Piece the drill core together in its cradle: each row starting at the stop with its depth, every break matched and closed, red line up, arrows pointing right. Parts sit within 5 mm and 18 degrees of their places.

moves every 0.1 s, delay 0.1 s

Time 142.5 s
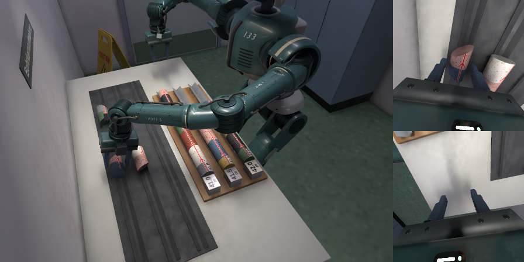C544 R457659535500600500408500461056e487606604 L432678391476596490589526536057e519616384

L499504499
hold
hold
hold
L500499501500500500460
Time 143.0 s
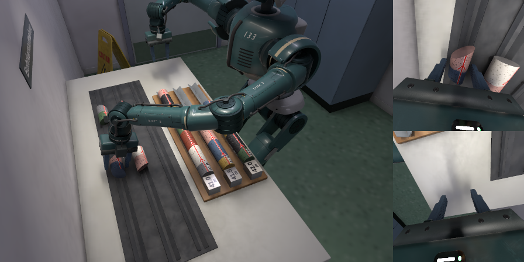C544 R457659535500600500408500461056e487606604 L431680391476596490589526536057e519617385

L500500500500500500460
L500500500500500500460
L500500500500500500460
L500500500500500500490
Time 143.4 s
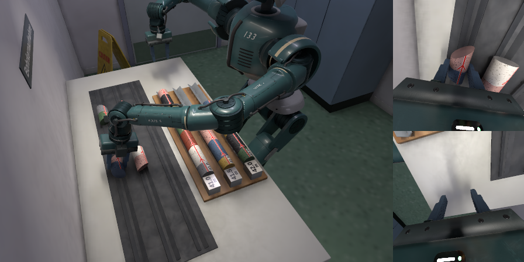C544 R457659535500600500408500461056e487606604 L432679391476596490589526536042e519617385

L500500500500500500490
L500494500500500500490
L500482500
L502468503e502481496
L507458508501500499500
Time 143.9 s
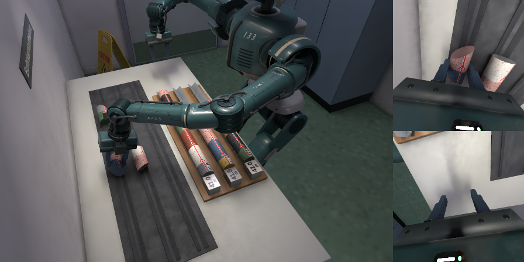C544 R457659535500600500408500461056e487606604 L432673392476596490589526536042e519614384

L516460518501500498500
L526472530502500496500
L533485537503500494500
L536492540503500493500e507491494
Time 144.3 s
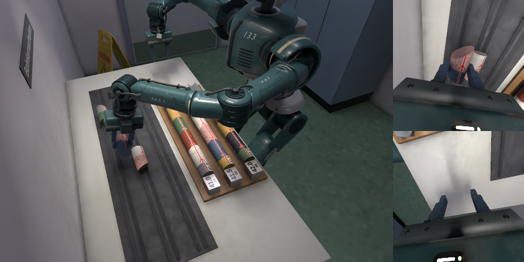C544 R457659535500600500408500461056e487606604 L440661400480598491590522537042e522608381

L537497541504500492500e505493496
L537499542504500491500e503496498
L538501542504500491500
L538501542504500492500
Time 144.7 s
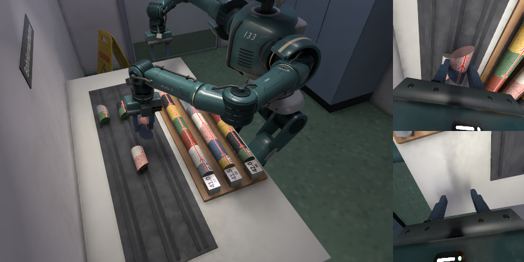C544 R457659535500600500408500461056e487606604 L456660418491600496592510538042e524605379

L537500542504500492500
L537500542504500491500
L538500542504500491500e494498506
L538500543504500492500
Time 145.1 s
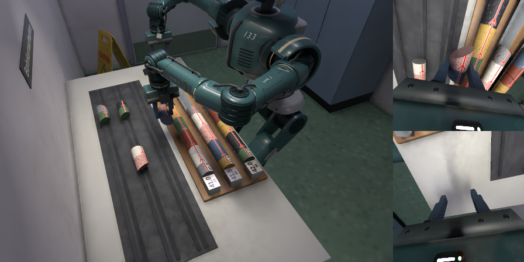C544 R457659535500600500408500461056e487606604 L474660437504600501592495538042e523605381

L538500543504500492500
L537500543504501491500
L537500542504501491500
L538500542504500492500e487502515
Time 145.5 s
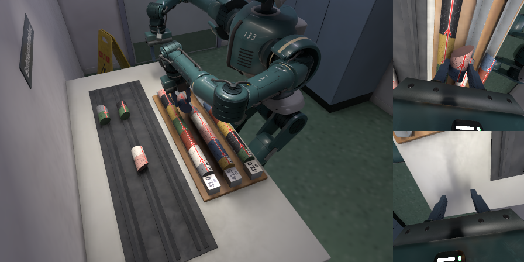C544 R457659535500600500408500461056e487606604 L491660455516598506591483537042e518606386

L537501541504500493500e487501516
L535503540503500494500
L529507534502500496500
L521510524
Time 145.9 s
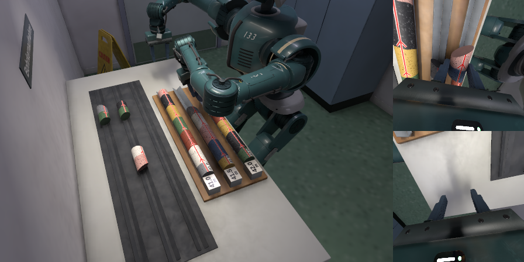C544 R457659535500600500408500461056e487606604 L504661469524597510590475536042e514607391

L512509513
L505504505
hold
hold
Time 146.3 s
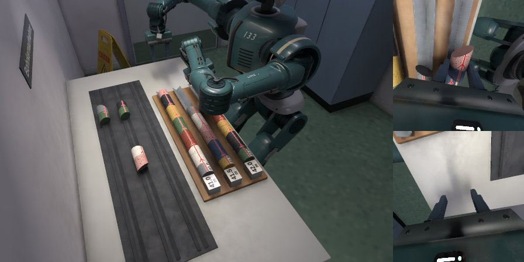C544 R457659535500600500408500461056e487606604 L509664474524597510589474536042e511609395

L499509499
L499519499499500499500
L499519499
L499514499499499500500
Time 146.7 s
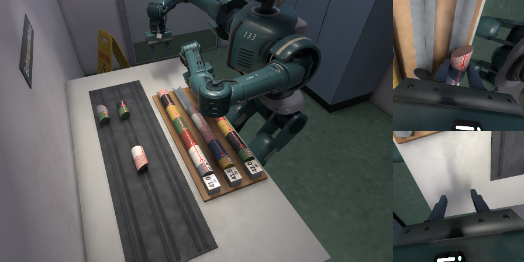C544 R457659535500600500408500461056e487606604 L509670474525596509589473536042e511613395

L500510498
L500507498
L500504499
L500502500
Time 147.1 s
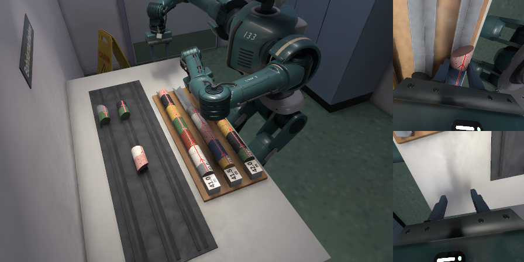C544 R457659535500600500408500461056e487606604 L509673473525596509589474537042e511614395

hold
hold
L500499500
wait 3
L500501500500500500515
hold
L500502499
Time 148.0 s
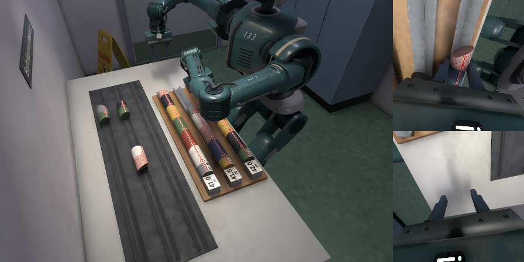C544 R457659535500600500408500461056e487606604 L509673473525596509589474537042e511614395

hold
L500501500
hold
hold
L500500500500500500495
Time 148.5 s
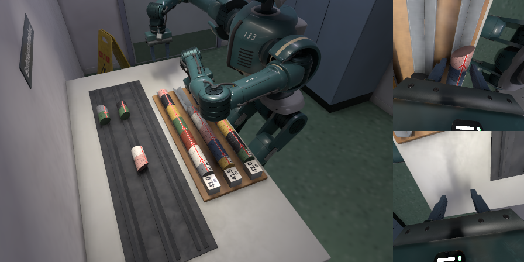C544 R457659535500600500408500461056e487606604 L509674473525596509589474537057e511615395

L500499500
hold
hold
L500499500
L498490499
